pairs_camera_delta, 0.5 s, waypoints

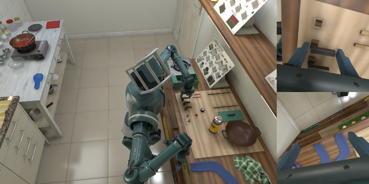R 225 373 1122, 1 66 75, 16 -74 65, 110. L 409 48 1733, 1 66 76, 99 -9 6, 63. Base. Camera 1390, -1 -66 -75

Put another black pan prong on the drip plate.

R: position x=+0 y=+0 z=+0 | L: position x=+0 y=+1 z=+2 rotation rx=+0.0 ry=+0.3 rz=+0.3 grip=-19 | base forward=+0 left=+0 turn_left=+0.0
